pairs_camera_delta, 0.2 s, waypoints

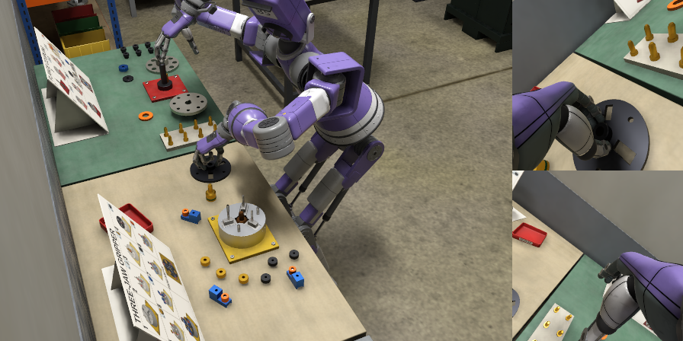R -246 -367 1834, 2 77 64, -90 29 -32, 96, tips 15 -12 123, 21 106 124, 4 106 125, -13 107 122. L -151 -21 1892, 2 77 64, 99 -10 8, 28, tips 16 -25 125, 24 -69 126, 7 -68 125, -10 -43 56. Base. Camera 1211, -2 -77 -64

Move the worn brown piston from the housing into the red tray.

R: position x=+0 y=+0 z=+0 | L: position x=-1 y=-8 z=-8 grip=-1 thumb thumb_x=+0 thumb_y=+0 thumb_z=+0 index index_x=-1 index_y=+1 index_z=+0 middle middle_x=+0 middle_y=+0 middle_z=+0 ring ring_x=+0 ring_y=+1 ring_z=+1 | base forward=+0 left=+0 turn_left=+0.0
